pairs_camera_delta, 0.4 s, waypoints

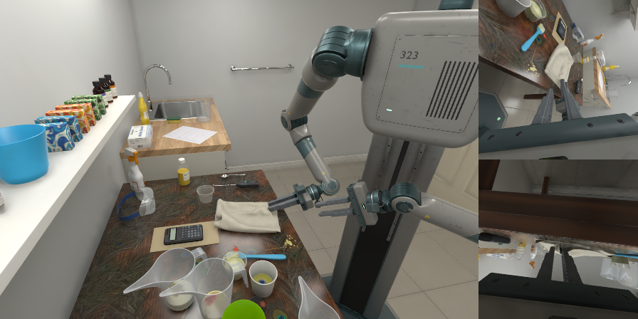R 140 203 1075, -93 34 12, 6 47 -88, 19. L 291 176 882, -70 25 67, -34 -94 0, 24. Camera 1508, 0 -89 -46

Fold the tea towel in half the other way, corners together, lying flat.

R: position x=-1 y=+1 z=+0 rotation rx=+0.0 ry=+0.0 rz=-0.1 grip=-18 | L: position x=+0 y=+0 z=+0 rotation rx=+0.1 ry=+0.0 rz=-0.1
